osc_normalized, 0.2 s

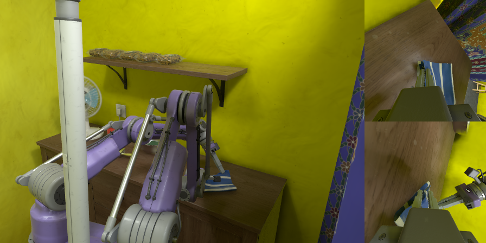R 566 -4 829, 79 28 -54, 52 15 84, 15. L 681 -55 833, -10 -63 -77, -61 -57 55, 3. Camera -427 -512 1508, 80 50 -34, 53 -85 2

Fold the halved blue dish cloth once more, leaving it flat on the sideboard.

[-0.033, 0.048, -0.006, 0.000, 0.000, 0.000, 0.63, 0.000, 0.000, 0.000, 0.000, 0.000, 0.000, 0.91]
